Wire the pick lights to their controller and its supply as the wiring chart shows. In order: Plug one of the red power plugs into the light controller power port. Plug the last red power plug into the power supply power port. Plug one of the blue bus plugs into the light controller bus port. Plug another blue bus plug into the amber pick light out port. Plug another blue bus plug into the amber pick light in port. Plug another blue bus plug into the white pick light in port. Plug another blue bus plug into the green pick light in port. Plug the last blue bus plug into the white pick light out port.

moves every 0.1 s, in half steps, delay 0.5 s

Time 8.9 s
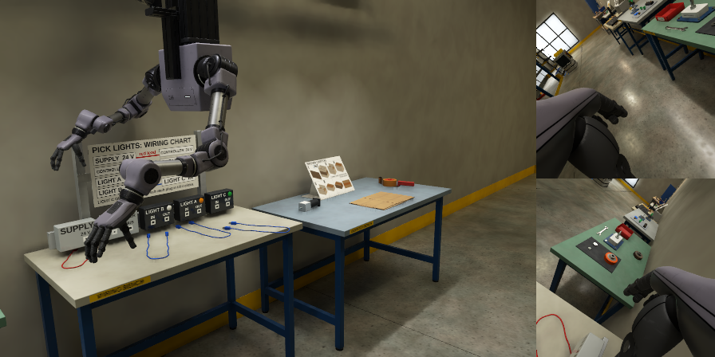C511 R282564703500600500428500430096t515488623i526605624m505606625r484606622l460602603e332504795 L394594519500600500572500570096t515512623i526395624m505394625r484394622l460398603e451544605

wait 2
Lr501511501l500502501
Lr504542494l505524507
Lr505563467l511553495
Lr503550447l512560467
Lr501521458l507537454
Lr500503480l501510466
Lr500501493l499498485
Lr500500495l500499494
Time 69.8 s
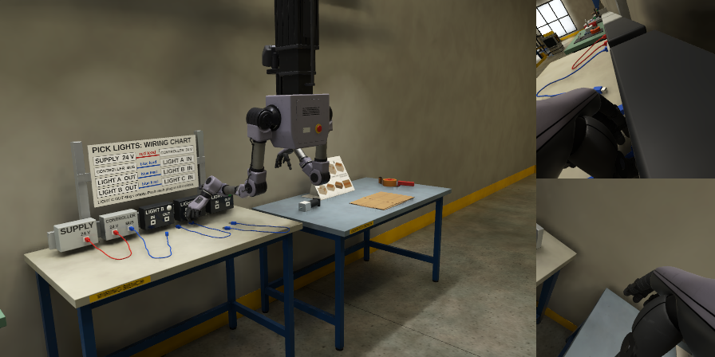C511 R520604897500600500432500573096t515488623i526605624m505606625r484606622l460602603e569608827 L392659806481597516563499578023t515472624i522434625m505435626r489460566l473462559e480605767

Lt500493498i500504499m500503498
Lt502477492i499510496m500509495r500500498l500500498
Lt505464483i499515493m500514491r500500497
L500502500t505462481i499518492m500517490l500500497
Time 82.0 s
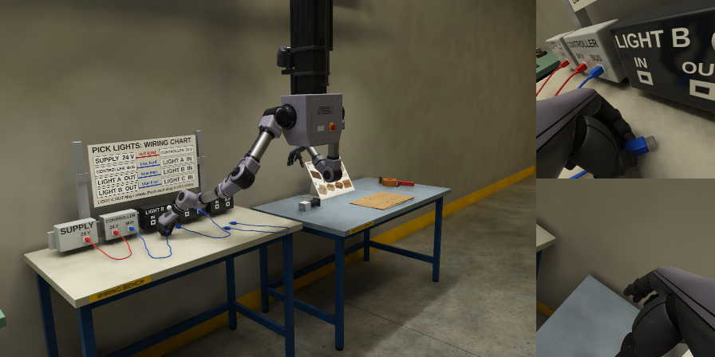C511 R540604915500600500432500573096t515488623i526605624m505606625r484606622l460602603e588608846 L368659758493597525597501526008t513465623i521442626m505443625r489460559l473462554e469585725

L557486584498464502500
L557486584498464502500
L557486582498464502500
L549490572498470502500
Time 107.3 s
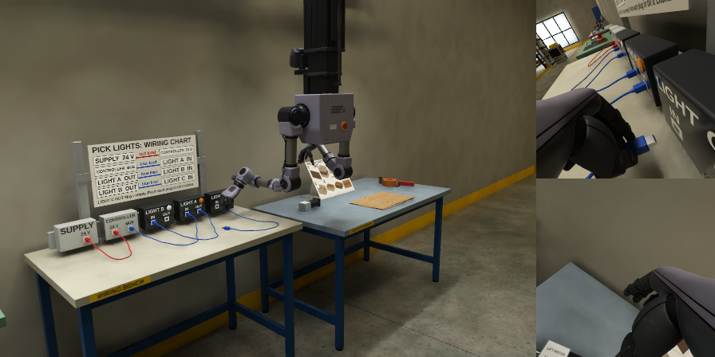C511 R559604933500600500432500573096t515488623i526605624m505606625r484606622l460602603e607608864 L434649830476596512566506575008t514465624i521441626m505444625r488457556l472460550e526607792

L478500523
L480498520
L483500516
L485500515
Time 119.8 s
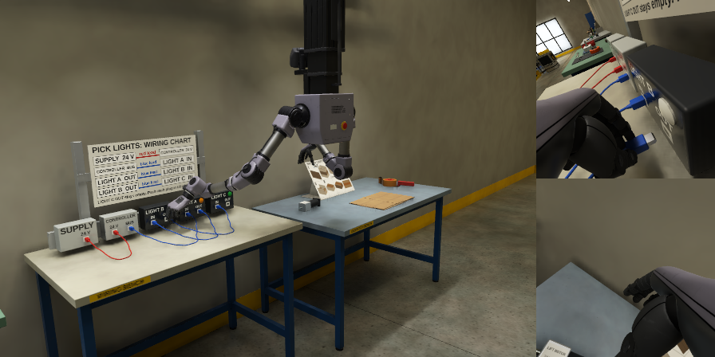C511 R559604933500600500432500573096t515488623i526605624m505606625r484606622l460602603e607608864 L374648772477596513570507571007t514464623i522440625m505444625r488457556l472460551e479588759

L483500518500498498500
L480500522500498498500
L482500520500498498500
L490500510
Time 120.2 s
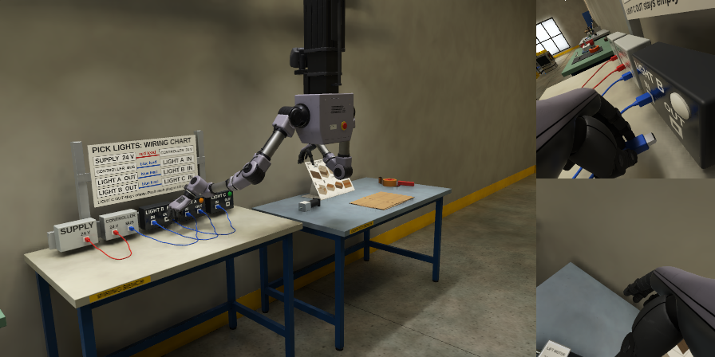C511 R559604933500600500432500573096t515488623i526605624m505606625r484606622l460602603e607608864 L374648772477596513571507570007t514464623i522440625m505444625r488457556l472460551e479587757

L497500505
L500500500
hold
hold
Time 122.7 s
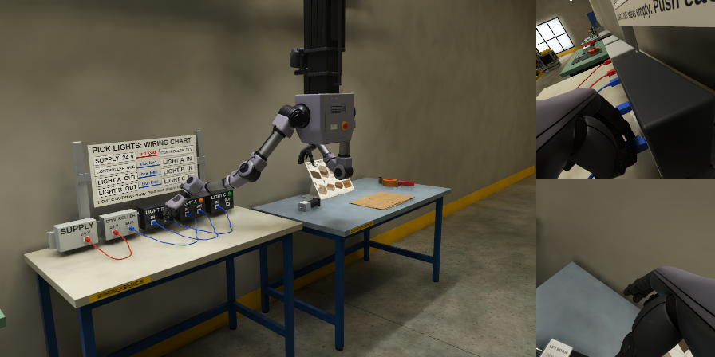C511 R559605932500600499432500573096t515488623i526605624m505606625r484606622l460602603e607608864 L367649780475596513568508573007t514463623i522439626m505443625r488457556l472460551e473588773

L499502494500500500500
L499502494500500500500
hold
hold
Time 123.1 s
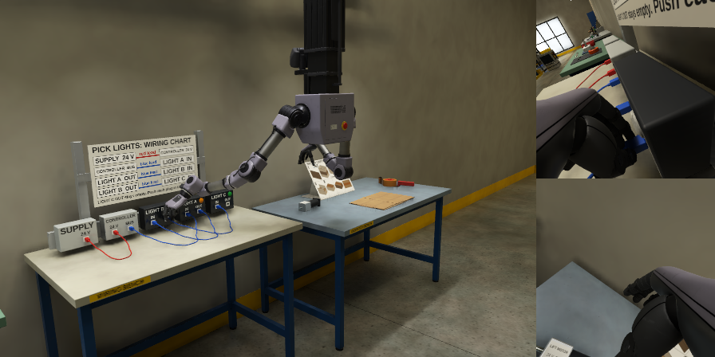C511 R559605932500600500432500573096t515488623i526605624m505606625r484606622l460602603e607608864 L367649781475596512568509573007t514463623i522439626m505443625r488457556l472460551e473588773

L501502496
Lt506465482m500519490
L501502496t505475489i499514494m500512493r500501502l500501502
L499502496t502496498i500500498m500498498r500503506l500501504
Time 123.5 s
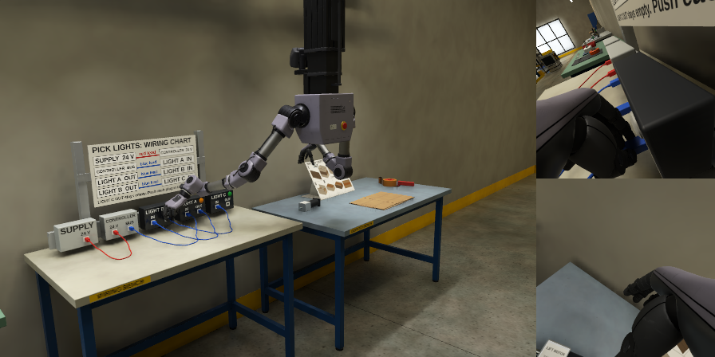C511 R559604933500600500432500573096t515488623i526605624m505606625r484606622l460602603e607608864 L366649780475596512568509573007t514464623i522440626m505443625r488457556l472460551e473588772

Lt501511501i501491500m500488500r500502506l501503506
L499498496t501513501i501490500m500486501r500502507l501502506
L503488493t501514501i501491500r500501506l500501505
L511474494t500506500i500497500m500496500
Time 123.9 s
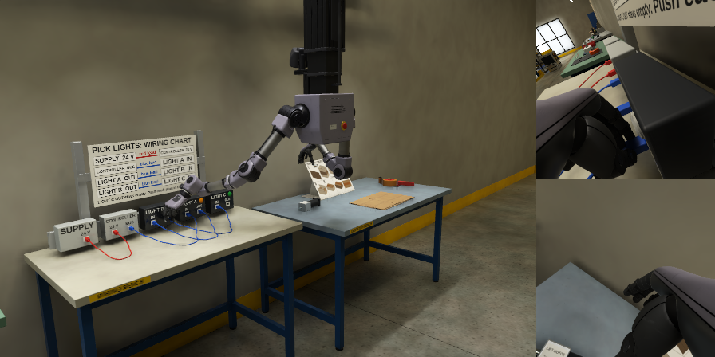C511 R559604933500600500432500573096t515488623i526605624m505606625r484606622l460602603e607608864 L366649780475596512568509573007t514464623i522440626m505443625r488457556l472460551e474588772

L528466488500500498500t500501500
L546466487502502498500
L571478488503502495500
L588492491505504493500
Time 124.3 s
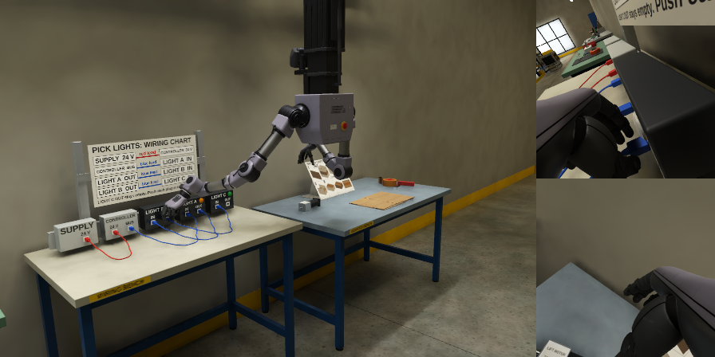C511 R559604933500600500432500573096t515488623i526605624m505606625r484606622l460602603e607608864 L367647779475596512568509573033t515478624i523429625m505429625r489460565l473463559e474588771

L597498493505504493500
L593496494505504495500
L585482497507504495500
L574464502505504495500
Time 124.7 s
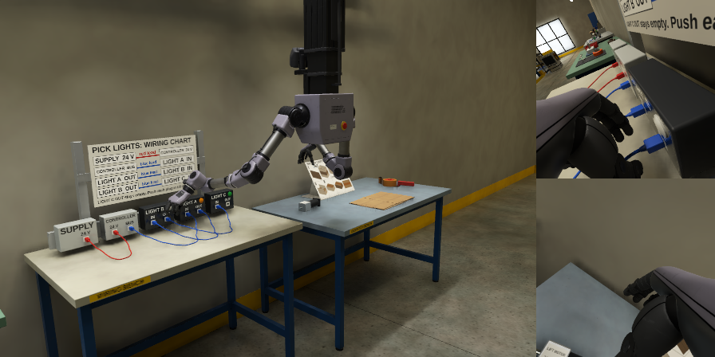C511 R559604933500600500432500573096t515488623i526605624m505606625r484606622l460602603e607608864 L379641777477596513569507572033t515477624i523429625m505429625r489460566l473463560e480587755

L551452508503502495500
L525452513503502495500
L508470511
hold
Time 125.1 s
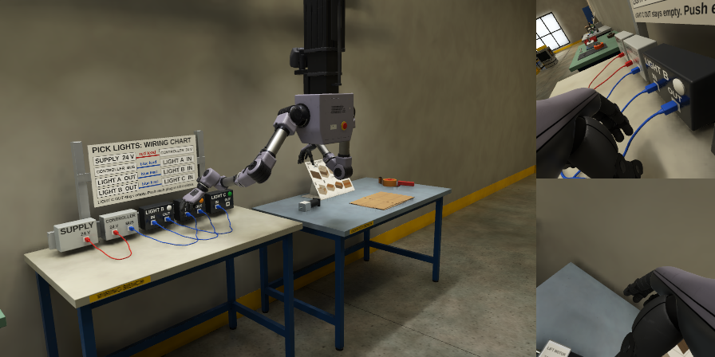C511 R559604933500600500432500573096t515488623i526605624m505606625r484606622l460602603e607608864 L396639776480597516571503571033t515477624i523429625m505429625r489460566l473463560e488579735

hold
L500500500
hold
hold
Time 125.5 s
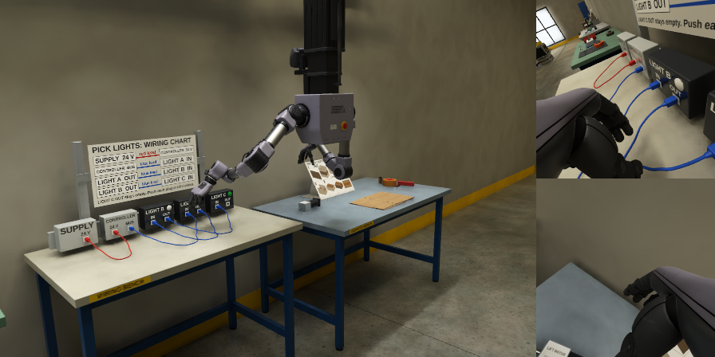C511 R558604933500600500432500573096t515488623i526605624m505606625r484606622l460602603e607608864 L403630777482597518572500570033t515477624i523429625m505429625r489460566l473463560e484565726

hold
hold
hold
hold
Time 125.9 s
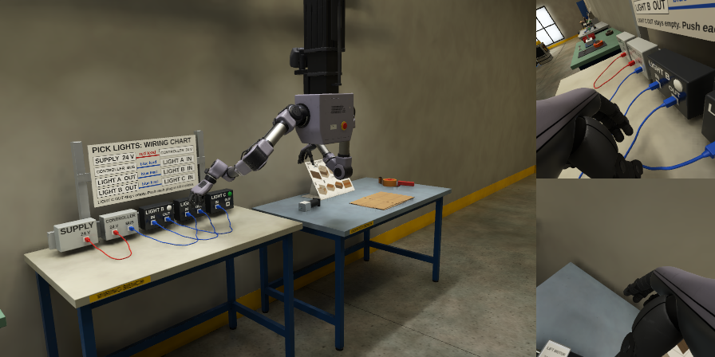C511 R559604933500600500432500573096t515488623i526605624m505606625r484606622l460602603e607608864 L403630778482597518572500570033t515477624i523429625m505429625r489460566l473463560e483565726

hold
hold
hold
hold
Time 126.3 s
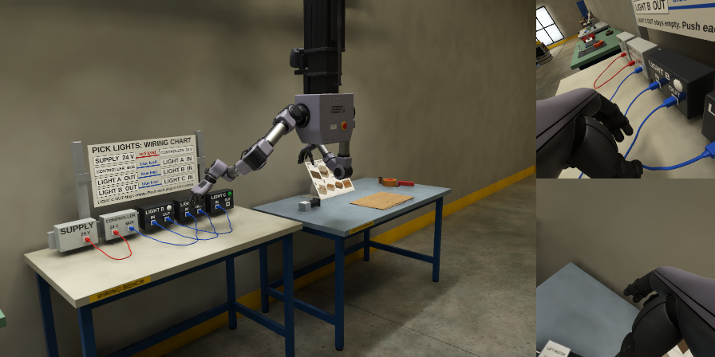C511 R559604933500600500432500573096t515488623i526605624m505606625r484606622l460602603e607608864 L403630778482597518572500570033t515477624i523429625m505429625r489460566l473463560e483565726

hold
hold
hold
hold
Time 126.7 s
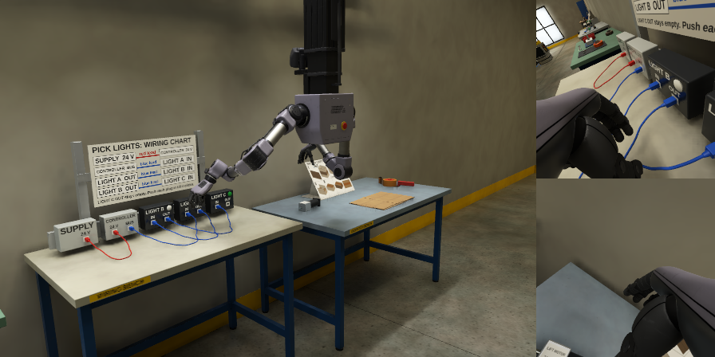C511 R559604933500600500432500573096t515488623i526605624m505606625r484606622l460602603e607608864 L403630778482597518572500570033t515477624i523429625m505429625r489460566l473463560e483565726

done
